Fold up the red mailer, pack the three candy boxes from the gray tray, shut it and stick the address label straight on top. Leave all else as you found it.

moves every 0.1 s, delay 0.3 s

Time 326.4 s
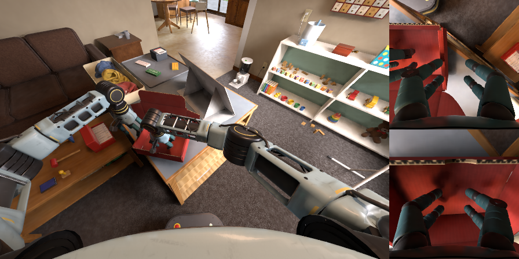C553 R463638332495598518402491518048t519467631i519531631m481531631r481469631e536576292 L429623338499600499402499519039t518528631i519472631m481472631r481528631e395570271 E497553

R499508499t500466482i500537481m500537481r500463481 L501504499
R497508500 L501505499
R496508500t500488491 L501505499
R495507500 L501504499
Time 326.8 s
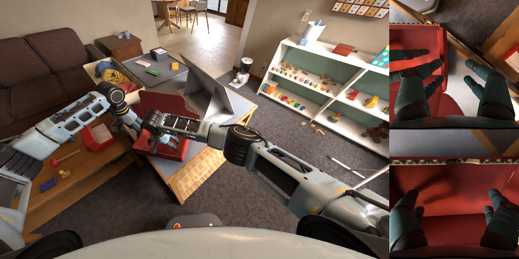C553 R463639332495598518402491517112t519423625i519575625m481575625r481425625e536577292 L429624338499600499402499519039t518528631i519472631m481472631r481528631e395570271 E497553

R494506500 L501504499
R495503500
R495502500 L501504499
R497501500 L501505499
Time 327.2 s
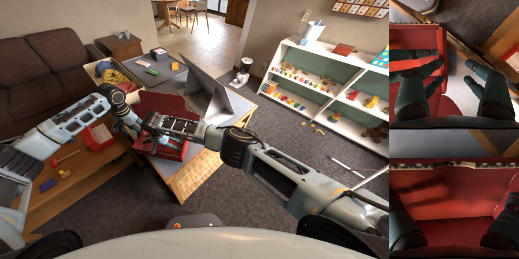C553 R462642333495598518402491518112t519406613i519593614m481593614r481407614e534577291 L429625338499600499402499519039t518528631i519472631m481472631r481528631e395571271 E497553

R497501500 L501506499
L500507499m500499501
R499501500m500502498 L500506499
Rm500501499 L500504499
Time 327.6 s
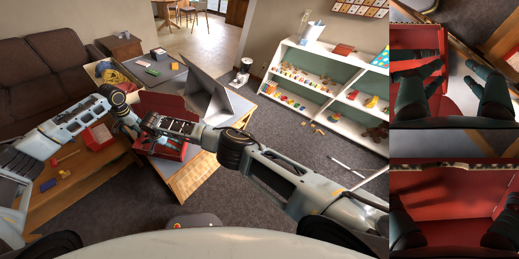C553 R460642333494598518402491518112t519405613i519593614m481593614r481406613e531576290 L429626339499600499402499519039t518528631i519472631m481473631r481528631e395571271 E497553

hold
hold
hold
R503500498 L502496499
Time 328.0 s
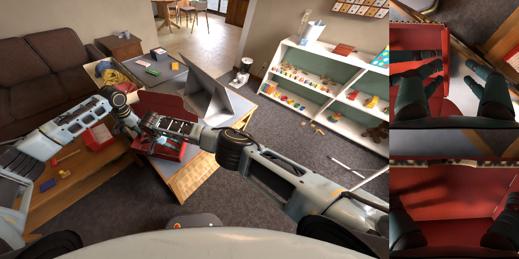C553 R460642333495598518402491518112t519405613i519593614m481593614r481406613e530576289 L429628338499600499402499519039t518528631i519472631m481471632r481528631e396571271 E497553

R505499498 L502490499
R508499498 L503483499
R510499498 L503480500
R512500497497500500500e509497506 L505484501
R513500498494501499500 L506490502
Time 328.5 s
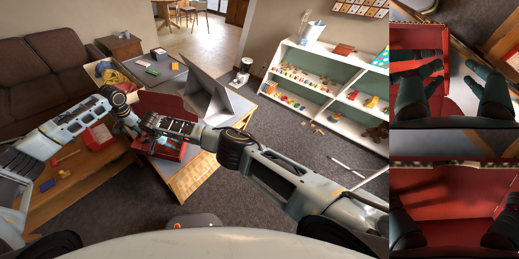C553 R460642333495598518402491517112t519405613i519593614m481593614r481406613e531576289 L429626338499600499402499519039t518528631i519472631m481471632r481528631e396571271 E497553

R514500500492500499500 L507496503
R515502503491501499500 L507500503
R515503505491500499500 L507502504
R516503505492500499500 L507503504
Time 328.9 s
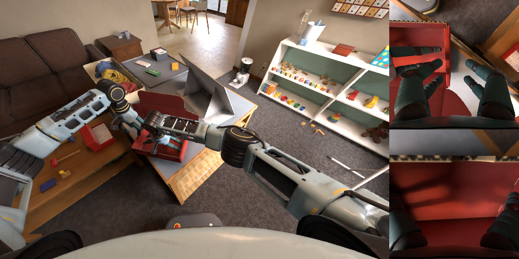C553 R464642332495599514402492518112t519406613i519593614m481593614r481406613e534577291 L430621339499600499402499519039t518528631i519472631m481471632r481528631e396570272 E497553

R514503504495500499500 L506503504
R513503504 L506503503
R510502502
R507501501 L504502501
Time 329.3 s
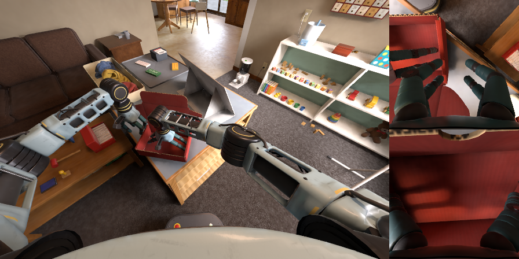C553 R468643334496600505402495519112t519406613i519593614m481593614r481406613e535576292 L432622341499600499402499519039t518528631i519472631m481471632r481528631e397570273 E497553

L502501500
hold
hold
R500501499500497500500 L503502493500497500500
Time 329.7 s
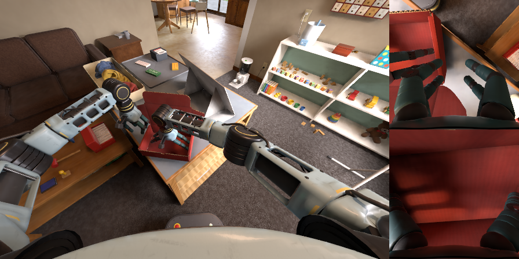C553 R471644335497600504402496519112t519406613i519593614m481593614r481406613e536577292 L434623342499600499402499519039t518528631i519472631m481471632r481528631e399570274 E497553

R499502499500494500500 L505504488500495500500
R498502498 L504506487500495500500
R498502496 L503507491
R498502495 L502508495
R499502495 L501507498
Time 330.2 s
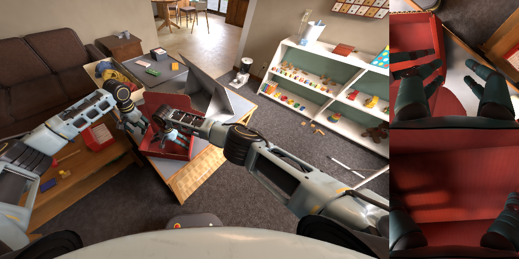C553 R471644335497600503401496516112t519406613i519593614m481593614r481406613e536576292 L434623340499600499401499517039t518528631i519472631m481471632r481528631e398571274 E497553

R499502496 L501506499
R499502496 L501505499
hold
hold
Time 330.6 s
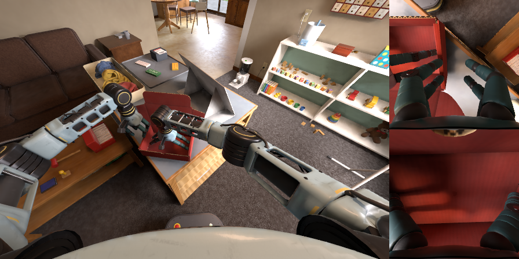C553 R470644334497600503401496514112t519406613i519593614m481593614r481406613e536577292 L435625338499600499401499514039t518528631i519472631m481471632r481528631e397572272 E497553

hold
hold
L500504499m500500499
R500500500
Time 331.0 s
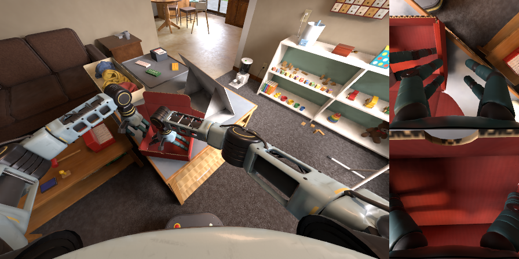C553 R469645333497600503401496514112t519406613i519593614m481593614r481406613e535577292 L435626339500600499401500514039t518528631i519472631m481472631r481528631e397572273 E497553

R497500500
R495501501
R494501501 Lm500500501
R496501501 L500504499i500499501
R497500500
R498501500 L501505498
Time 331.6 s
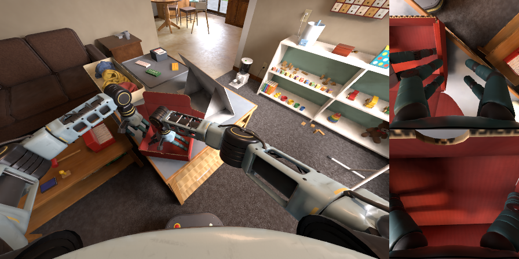C553 R468645334497600503401496514112t519406613i519593614m481593614r481406613e533576291 L435626339500600499401500514039t518528631i519472631m481472630r481528631e397572273 E497553

R498501500i500502498 L500506499
L500507499m500499501
R498501500i500503497m500502498 L500508499i500498501
R498502500i500504497 L500509499m500498501
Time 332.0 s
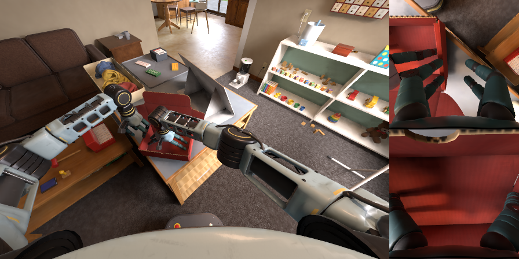C553 R467645334497600503401496514112t519406613i519593614m481593614r481406613e531576291 L435626339500600499401500514038t518528631i519473631m481473631r481528631e397572273 E497553

Ri500504496m500503497 L500510499
R498503500 L499511499i500497502
Ri500505495m500504497 L499511499m500497501
R498503500500500499500i500506494m500504496 Li500496502
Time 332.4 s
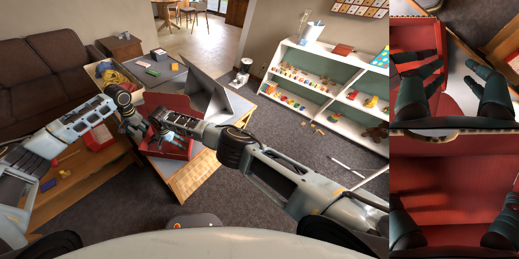C553 R467645335496600503401496514112t519406613i519592615m481593614r481406613e530576291 L434626339500600499401500514038t518528631i519473631m481473631r481528631e397572273 E497553

Rm500504496 L499511499m500496501
Ri500506494
Ri500506493m500504495 Li500495502
Lm500495502
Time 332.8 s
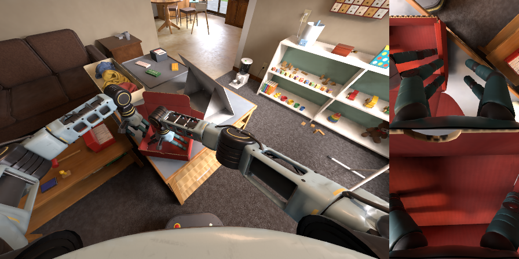C553 R467645335496600504401496513112t519406613i519593615m481593614r481406613e530576291 L434626339500600499401501514038t518528631i519474631m481474631r481528631e397572273 E497553

Ri500506493m500505495 Li500494502
Ri500506493
Ri500506492 Lm500494502
Ri500506492m500505494
Ri500507492m500505494 L499512499i500493502
Ri500505494 Lm500494501
R498502499i500503496m500506492
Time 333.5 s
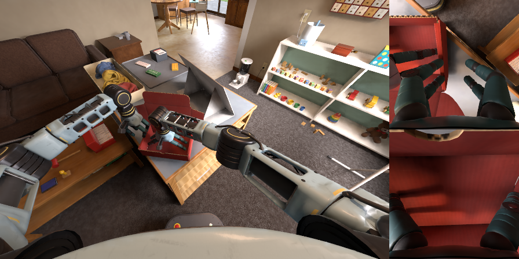C553 R467645335496600504401496513112t519406613i519593615m481593614r481406613e530576291 L434626339501600499401501514038t518528631i519473631m481473631r481528631e397573273 E497553

R498502499i500503496m500506493 L500513499m500494501
R499502499m500506492
Ri500503497m500507492 L500513499
R500502499m500507491 L500513499
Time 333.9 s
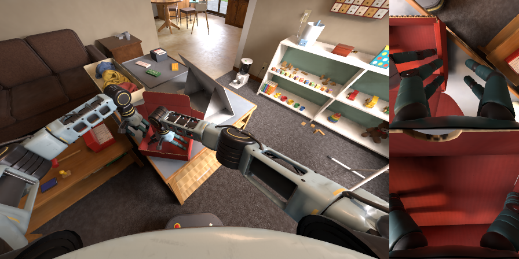C553 R467645335496600504401496514112t519406613i519592614m481593614r481406613e530576291 L434626339501600499401501514039t518528631i519472631m481472631r481528631e397573273 E497553

Ri500503497m500508489 L500513499
Rm500508489 Li500494503
R501501500m500508490
Rm500507490
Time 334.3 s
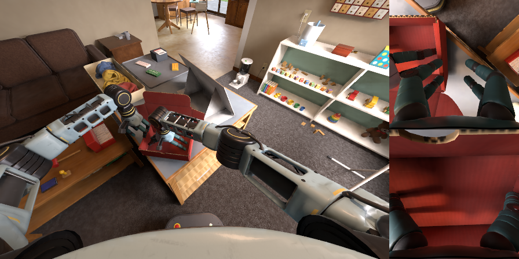C553 R467646335496600504401496514112t519406613i519591615m481592615r481406613e530576291 L435627339501600499401501514040t518528631i519472631m481471631r481528631e397573274 E497553

Rm500507490
Rm500505494
Rm500504494
Rm500503494
